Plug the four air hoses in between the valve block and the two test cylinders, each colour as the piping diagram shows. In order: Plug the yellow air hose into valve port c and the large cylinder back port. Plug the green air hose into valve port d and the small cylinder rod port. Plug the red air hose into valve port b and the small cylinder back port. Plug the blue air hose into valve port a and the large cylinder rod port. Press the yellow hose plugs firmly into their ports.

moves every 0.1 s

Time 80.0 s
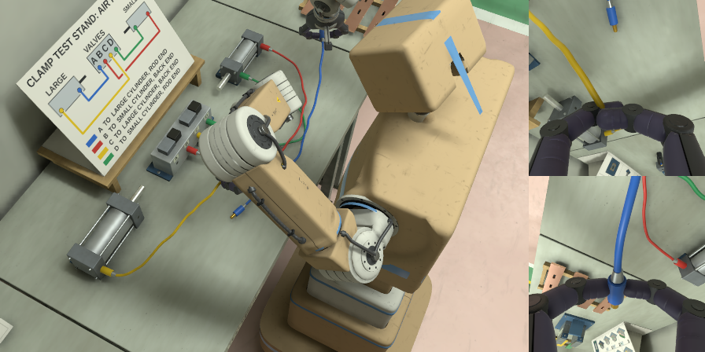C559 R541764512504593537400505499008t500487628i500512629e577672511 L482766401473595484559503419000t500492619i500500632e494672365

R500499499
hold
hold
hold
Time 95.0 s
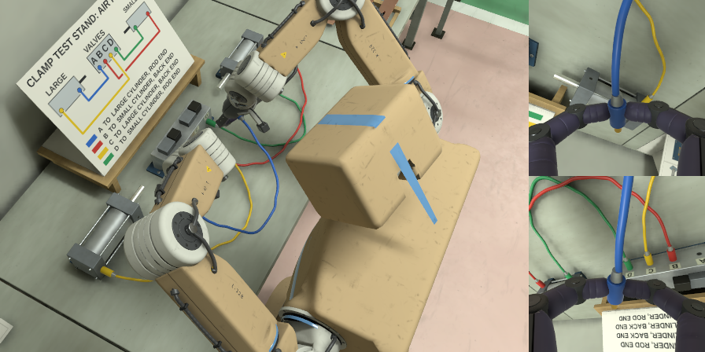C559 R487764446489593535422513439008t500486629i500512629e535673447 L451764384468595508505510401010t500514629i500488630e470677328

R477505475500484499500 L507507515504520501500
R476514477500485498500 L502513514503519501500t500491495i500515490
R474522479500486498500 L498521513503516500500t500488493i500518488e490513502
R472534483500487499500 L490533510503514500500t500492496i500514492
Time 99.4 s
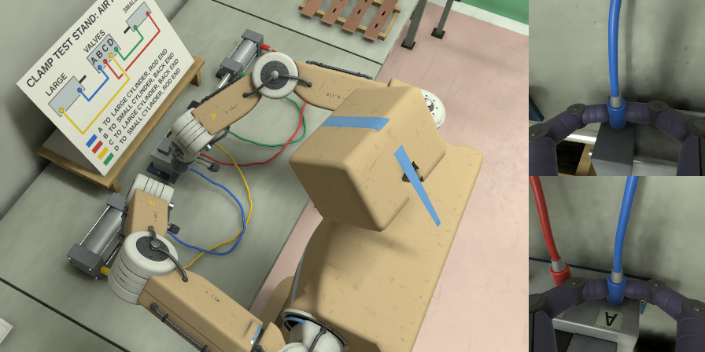C559 R452804437480594528457517412008t500487628i500512629e509714436 L431804399479594529456517412008t500513628i500488629e455711332

R503498499 L503497498
R503499499 L504498498
R503498499
Lt500483489i500526481
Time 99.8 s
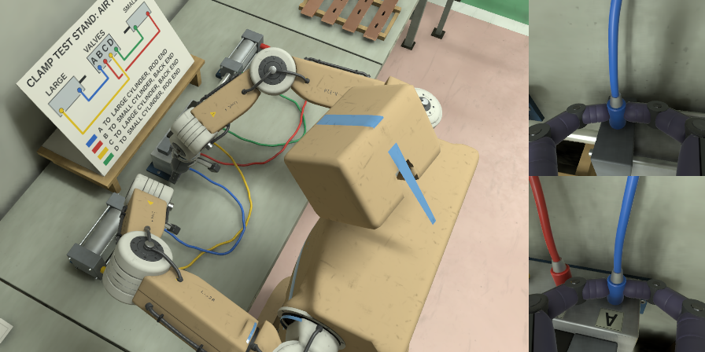C559 R452804437480594528456517412008t500487629i500512629e509713437 L432804399479593529456518412009t500513628i500488629e454710331

Lt500487492i500522486
R502499499t500514491i500477484 Lt500489493i500518489
R501499500t500505497i500491496 L502498499t500496498i500507497
Rt500499500i500500501 L501499500t500501500i500499500
R501498501t500497500i500502500 Lt500503500i500498500
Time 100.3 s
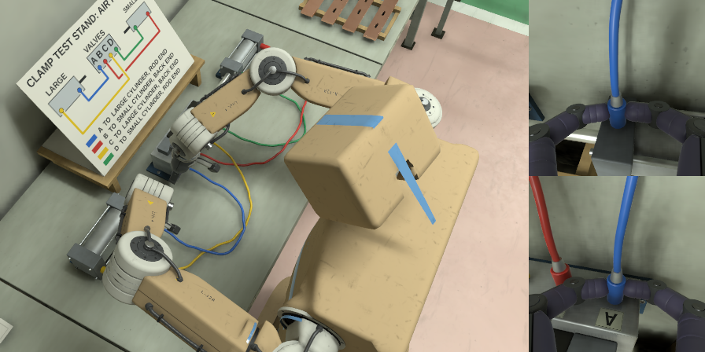C559 R452804437480594528456517412011t500485629i500512630e509713437 L432804399479593529456518412011t500515629i500487630e454710331

R501498501t500496500i500504500 L501498499t500504500i500496500
R501496500t500495501i500506500 L501496499t500507500i500493500
R502492499t500497501i500506500 L502492499i500493500
R505485498i500504500 L504485498t500503501
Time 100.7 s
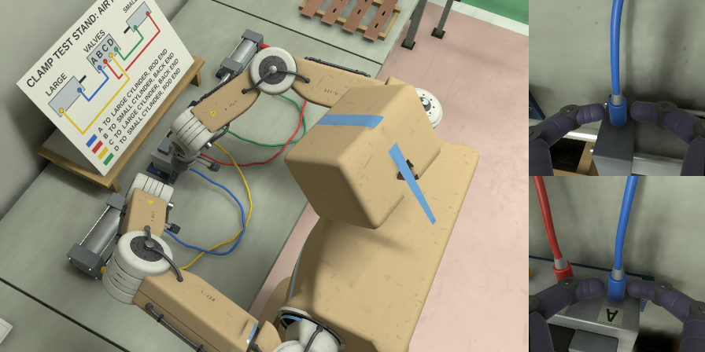C559 R452803437480594528456517412021t500480630i500518630e510712437 L432803399479594529456517412024t500521629i500481630e454709331

R508478496i500501500 L507478496i500498501
R512474494 L512474493e502480494
R516473494 L513473489
R517481507498500502500 L500481476498500502500
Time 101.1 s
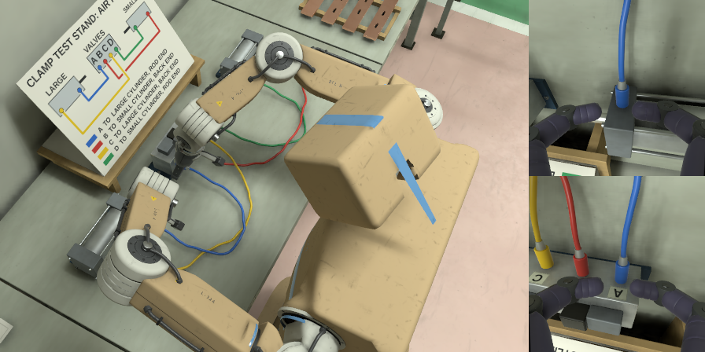C559 R456793436479594528456517412023t500480630i500519630e512705440 L436793396479593529456518412027t500522630i500478631e455701327

R515492522496501503500 L483492464495501503500
R514497531495501504500 L474497458494501504500
R514498532494501504500 L473498457494500504500
R513497528495500504500 L475497459494500504500
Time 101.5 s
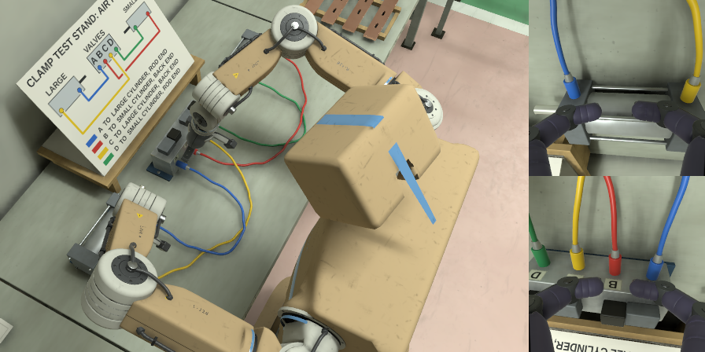C559 R461791446475594522455509411023t500480630i500519630e521702456 L427791380474594523455509411026t500522630i500479631e451697316

R512498526495500504500e523499528 L477497462494500504500
R509500523496500503500 L480500468495500503500e492506482
R507503522496501503500 L481504474496500503500e490514484
R501509516 L484509486
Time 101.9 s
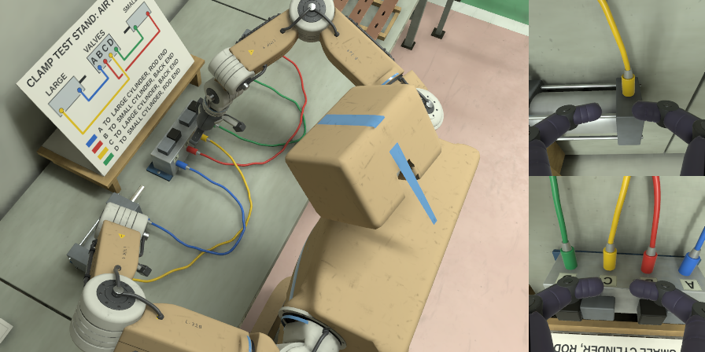C559 R464792457470594516454501411023t500480630i500519630e529703467 L418792366470594516454501411026t500522630i500479631e448699307

R497512509 L489512496
R497508504 L494509500
R499502501
hold
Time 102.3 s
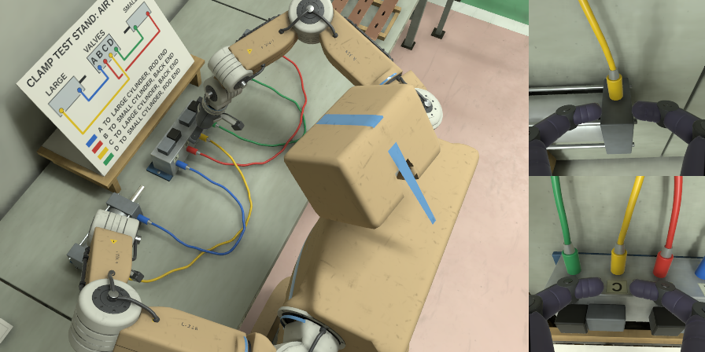C559 R463796459470594516454500411023t500480630i500519630e529705468 L414796365470594515454500411026t500522630i500479631e447702308

hold
hold
hold
R501505499 L501504499
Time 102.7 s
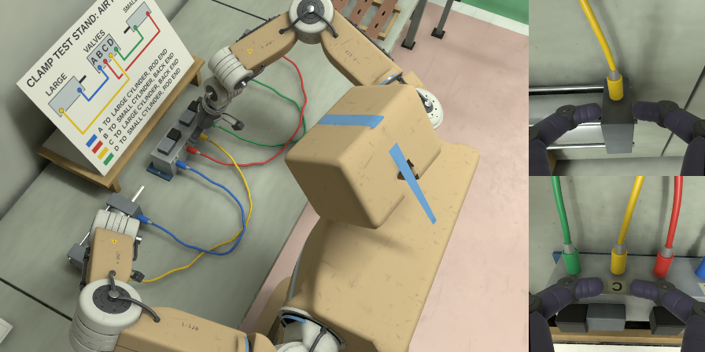C559 R463796459470594516454500411023t500480630i500519630e529705468 L414796365469594516454500411026t500522630i500479631e447702308

R502510498 L501510499e497512502
R502513499 L501513499e496516502
R502513499 L500513499e496517501
R501511499 L501512499
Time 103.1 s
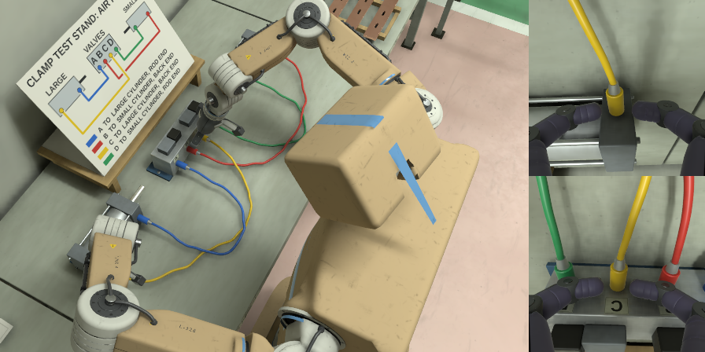C559 R463802459470594516454500411023t500480630i500519630e528709468 L414802365470594515454500411026t500522630i500479631e445707308

R501509499 L501510498
R501505499 L501505499
hold
hold
R502503500i500501501
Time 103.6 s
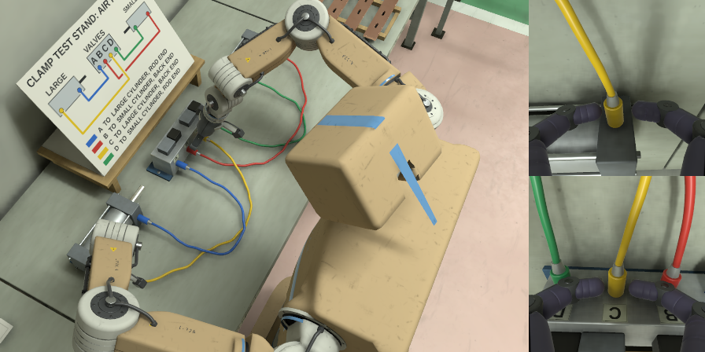C559 R463803459469594516454500411021t500481630i500518630e528710468 L414804364470594516454500411026t500522630i500479631e445710308

Rt500505501i500496501 Lt500494500i500505500
hold
Ri500496501 Li500505500
Rt500503500i500501500 Lt500497500i500505500
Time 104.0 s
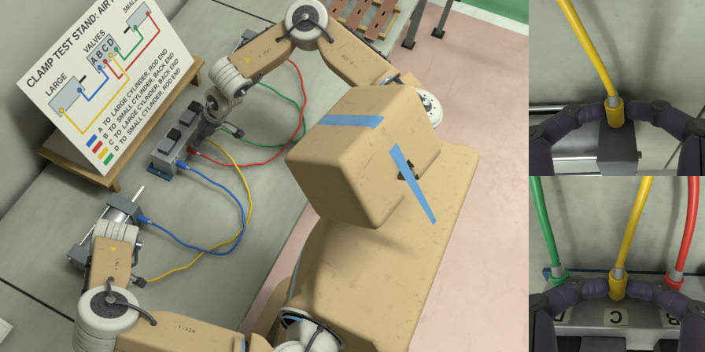C559 R463804459470594516454500411012t500486630i500515630e528711468 L414804365470594516454500411016t500516630i500483631e445710308

Rt500505496i500489494 Li500505500
Rt500512491i500478486 Lt500498500i500500499
Rt500517487i500471478 Lt500497500
Lt500497498i500508496
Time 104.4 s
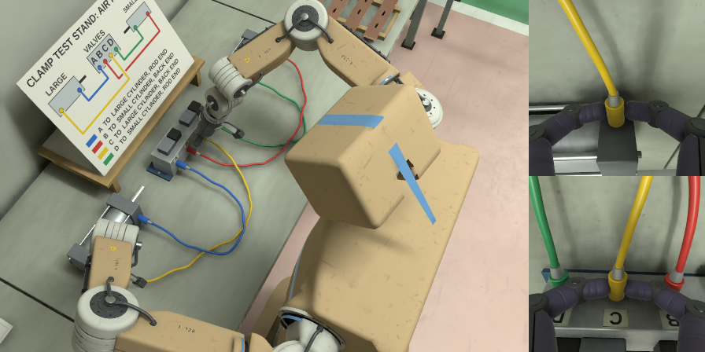C559 R463804459470594516454500411010t500487629i500513629e528711468 L414804365469594515454500411014t500514630i500483631e445710308

Rt500516490i500475483 Lt500490493i500521488
Rt500512492i500479487 Lt500484487i500530478
Rt500509495i500484492 Lt500483486i500530477
Rt500508495i500486492 Lt500482487i500530478
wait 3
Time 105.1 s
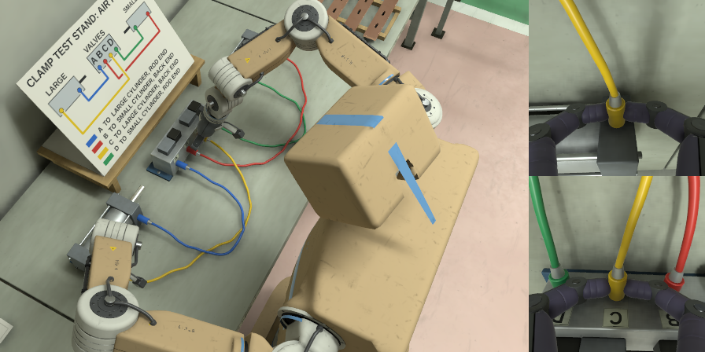C559 R463804459470594516454500411010t500487629i500513630e528711468 L414804365470594515454500411008t500512629i500487630e445710308

R499499501 L499498500
R496499502 L497498501
R494499503t500509495i500484491 L495498502
R493499504t500511493i500481489 L494498503
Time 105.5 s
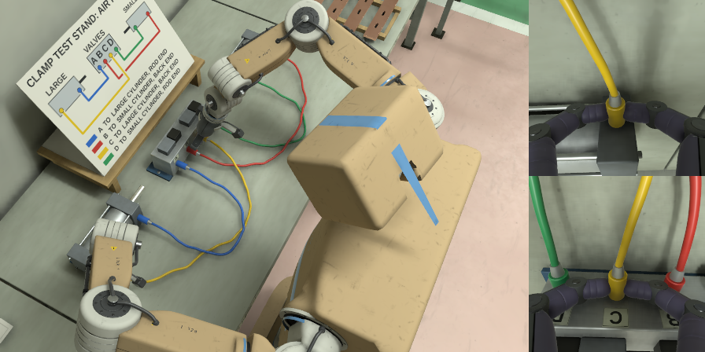C559 R463804459470594516454500411009t500487629i500513630e527711467 L414804365470594515454500411008t500512629i500487630e445710309

Rt500513492i500478486 L494498503
Rt500515490i500476483
Rt500517489i500473481
Rt500518487i500471478
hold
R499498500 L500497500
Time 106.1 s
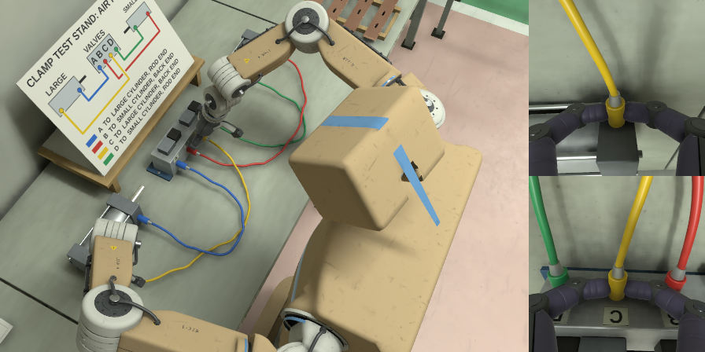C559 R462804460470594515454500411009t500487629i500513629e527711467 L413804365470594515454500411008t500512629i500487630e445710309

R503498498 L503497498
L504497497
hold
Rt500517488i500473480
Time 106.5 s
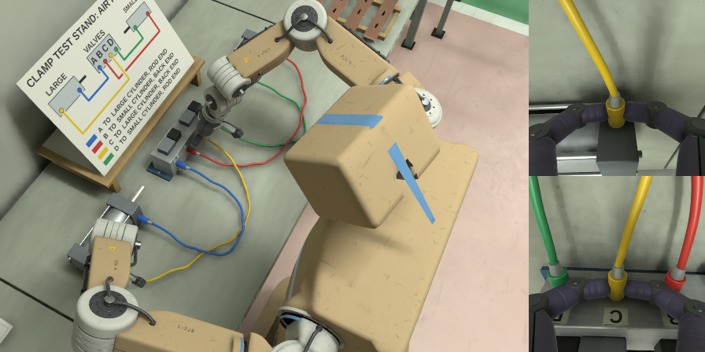C559 R462804460470594516454500411009t500487629i500513630e528711468 L414804365469594516454500411008t500512629i500487630e445710308

Rt500516489i500474481
Rt500511493i500481488 Lt500486491i500524484
R502499499t500504498i500493497 L502498499t500495497i500510496
R500499500t500499500i500501500 L501499500t500501500i500500501
R500498501t500497500i500503500 Lt500503500i500498500
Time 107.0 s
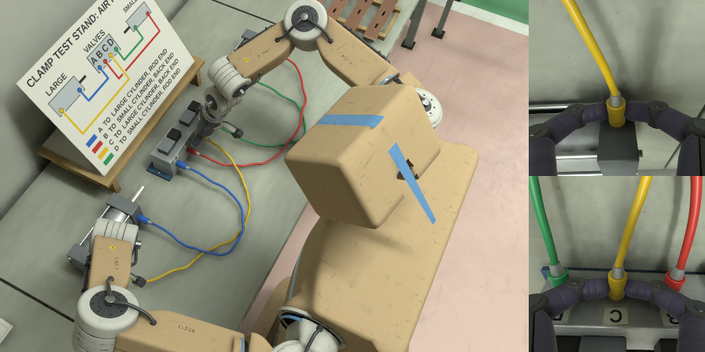C559 R463804460470594516454500411011t500486630i500514630e528711468 L414804365469594516454500411012t500514630i500486631e445710308

R500498500t500495500i500504500 L501498499t500504499i500496499
R500496500 L501496499t500510501i500490499
R502492499i500503500 L502492499t500509500i500490499
R505485498t500497500 L504485498t500505501i500494500
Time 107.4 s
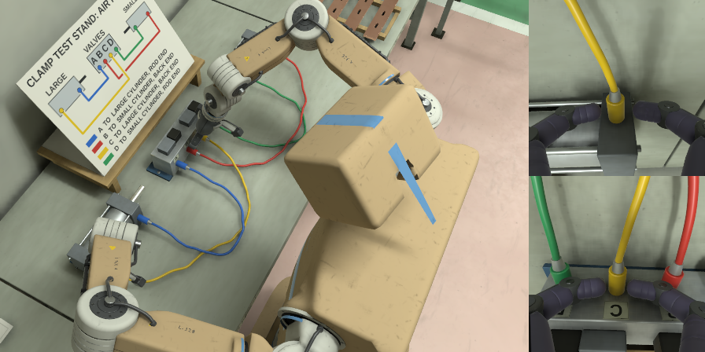C559 R463802459470594516454500411019t500482629i500517630e528710468 L414802365469594516454500411030t500524630i500477630e445709308

R507478496t500499500 L507478496t500501500i500499500
R512474493 L512474494
R517470491t500500501 L517470491
R520465489i500500501e513476502 L521465489e506475489
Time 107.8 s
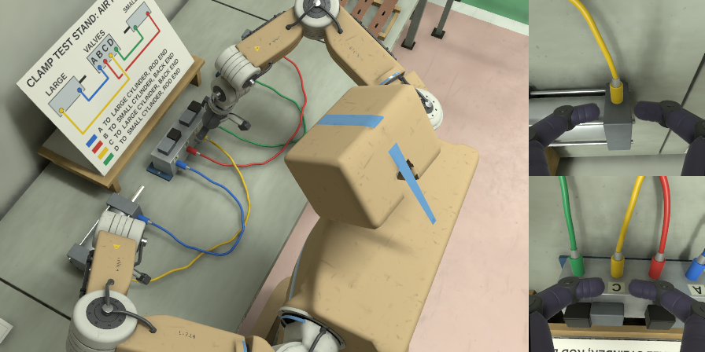C559 R468791457469594516454500411021t500481630i500518630e532704469 L419791362469594516454500411030t500524630i500477630e446702304

R522459488e515472500 L523460487e508471487
R524458487e516472499 L523457487
R524459487 L523459487
R520465489 L521465489
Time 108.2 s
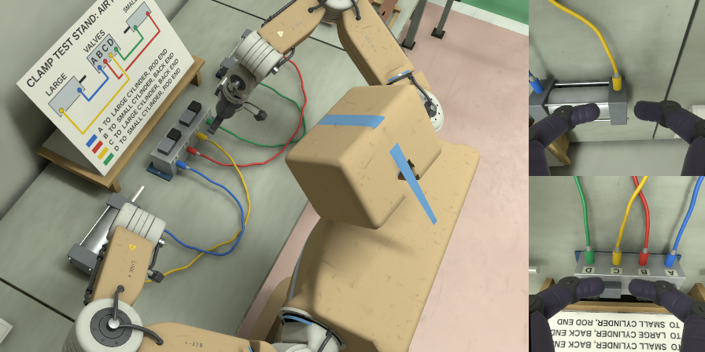C559 R477774452469594516454500411021t500481630i500518631e540692470 L429774357469594516454500411030t500524630i500477630e450690297

R516473491 L516474491
R509484495 L509485494
R504494498 L504494498
R501499499
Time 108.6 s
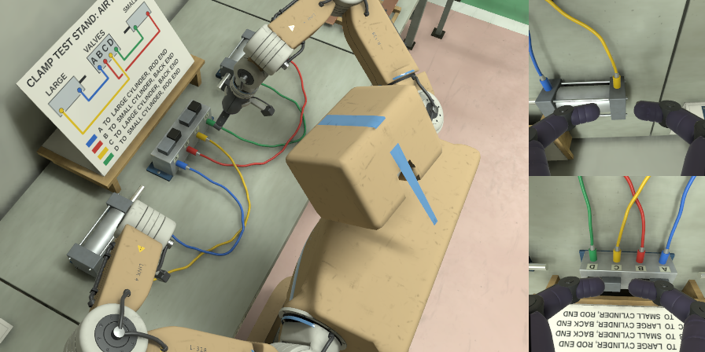C559 R481769451469594516454500411021t500481630i500518631e543688470 L432769356469594516454500411030t500524630i500477630e452686294

hold
hold
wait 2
R501498498 L502498499
hold
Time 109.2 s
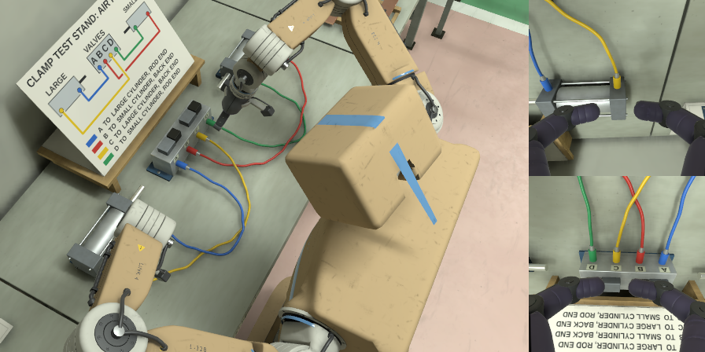C559 R481769450470594516454500411021t500481630i500518631e543688470 L432769356469594516454500411030t500524630i500477630e452686294

hold
hold
hold
hold
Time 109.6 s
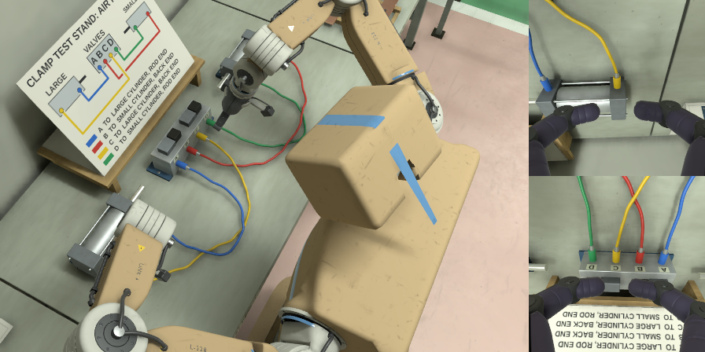C559 R481769450470594516454500411021t500481630i500518631e543688469 L432769355469594516454500411030t500524630i500477630e452686294

hold
hold
L501499499
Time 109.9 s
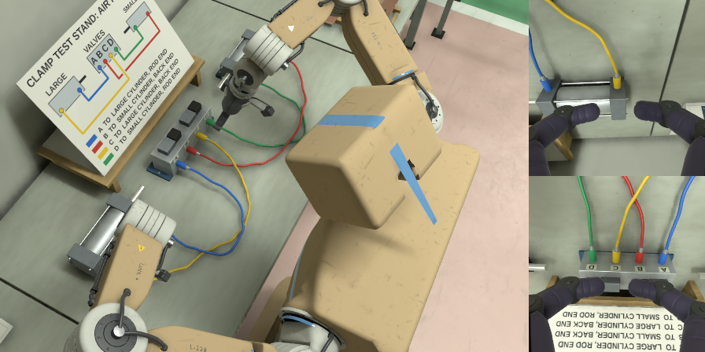C559 R481769450470594516454500411021t500481630i500518631e543688469 L432769355469594516454500411030t500524630i500477630e452686294

done
